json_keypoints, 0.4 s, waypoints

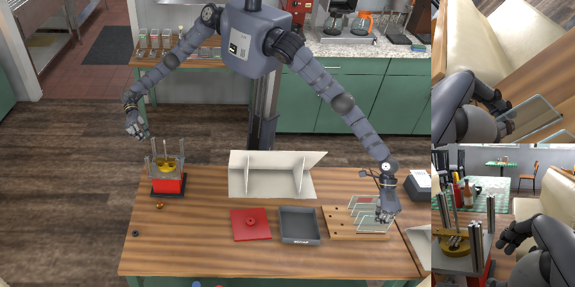R 561 -157 999, -18 65 -74, 79 54 28, 41, tips 15 19 124, 24 75 125, 6 75 125, -10 40 66, -21 39 60. L 81 802 904, 1 2 -100, -67 -74 -2, 0, tips 16 -40 124, 25 -52 126, 6 -53 125, -10 -41 57, -21 -41 52. Base. Camera 1126 972 2000, -51 -56 -65, -75 66 1
{"right": {"points": [581.9, -234.5, 1088.1, 536.6, -173.5, 990.4, 584.7, -140.5, 1007.6], "thumb": [15.2, 18.9, 124.5], "index": [24.0, 74.8, 125.3], "middle": [6.1, 74.8, 125.4], "ring": [-9.6, 40.0, 65.9], "little": [-21.3, 38.7, 59.8]}, "left": {"points": [79.3, 800.5, 1023.6, 74.0, 794.9, 903.4, 87.5, 809.8, 903.8], "thumb": [15.5, -39.8, 123.9], "index": [24.5, -51.8, 125.7], "middle": [6.4, -53.0, 124.6], "ring": [-9.7, -41.1, 57.2], "little": [-21.5, -40.9, 52.0]}, "base": [0.0, 0.0, 0.000]}

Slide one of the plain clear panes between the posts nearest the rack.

{"right": {"points": [582.1, -234.4, 1088.0, 536.7, -173.5, 990.3, 585.0, -140.4, 1007.5], "thumb": [15.2, 18.5, 124.4], "index": [24.0, 75.3, 125.3], "middle": [6.1, 75.3, 125.3], "ring": [-9.6, 39.9, 65.8], "little": [-21.3, 38.6, 59.8]}, "left": {"points": [82.2, 798.4, 1046.0, 77.0, 792.8, 925.8, 90.4, 807.6, 926.2], "thumb": [18.2, -60.7, 114.9], "index": [21.0, -40.3, 120.9], "middle": [5.5, -44.3, 120.0], "ring": [-10.6, -42.6, 55.8], "little": [-21.4, -41.5, 50.6]}, "base": [0.0, 0.1, 0.000]}
